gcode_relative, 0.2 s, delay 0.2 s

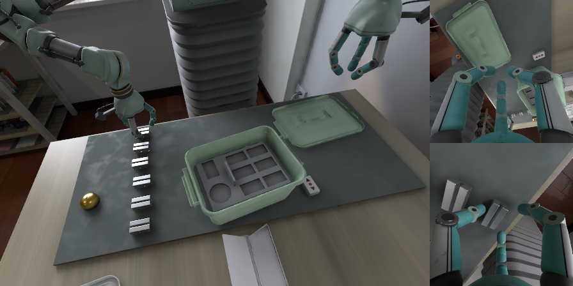R 287 -335 34, 0 0 -100, -100 7 0, 63, tips 0 -39 147, 34 20 147, -34 20 147. L 495 221 261, 0 0 -100, 99 12 0, 23, tips 0 20 146, 17 -10 146, -17 -10 146. Base. Camera 863 -173 554, -64 10 -76, 24 97 -7

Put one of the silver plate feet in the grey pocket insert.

T1 G91 G1 X0.0 Y0.0 Z0.0 A0.0 B0.0 C0.0 S47.6
T1 M100 (index) -4.1 -2.6 0.8
T1 M100 (middle) 4.1 -2.6 0.8
